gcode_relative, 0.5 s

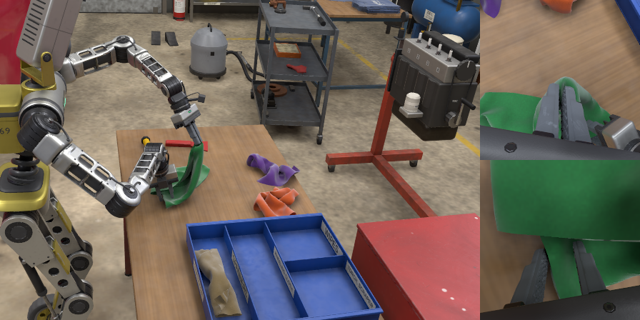R 433 -23 18, 21 15 -97, 98 0 21, 30. L 550 31 210, 42 -33 -85, -62 -79 0, 5. Base. Camera 225 -1705 1130, 24 84 -49, 97 -23 7

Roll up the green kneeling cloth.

T1 G91 G1 X4.6 Y0.1 Z0.8 A-0.1 B-3.9 C0.0 S14.5
T2 G91 G1 X0.0 Y0.0 Z0.0 A0.0 B0.0 C0.0 S6.9
